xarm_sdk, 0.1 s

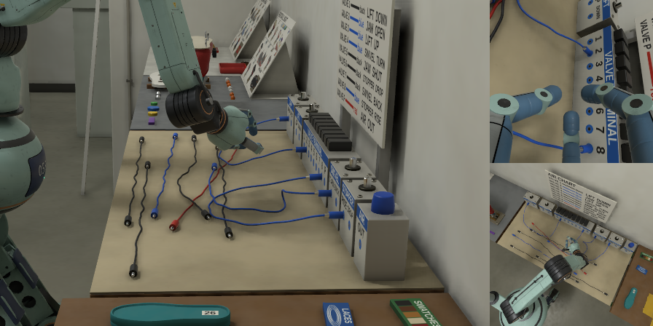R 531 -27 895, 53 72 -46, 82 -29 49, 24, tips 0 -20 146, 18 10 146, -17 10 146. Base. Camera 401 -1763 1344, 7 96 -28, 100 -6 2
arm.set_servo_cartesian([531.3, -27.3, 894.8, 132.8, -47.9, 109.2])
arm.set_gripper_position(145)
arm.move_thumb(0.0, -19.9, 146.5)
arm.move_index(17.8, 9.8, 146.4)
arm.move_middle(-17.4, 10.0, 146.4)
base.move(0.0, 0.0, 0.0)

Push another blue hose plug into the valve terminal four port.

arm.set_servo_cartesian([511.1, 13.4, 888.4, 135.7, -47.2, 115.6])
arm.set_gripper_position(146)
arm.move_index(17.5, 10.4, 146.5)
arm.move_middle(-18.1, 10.5, 146.7)
base.move(-0.1, 0.0, 0.0)
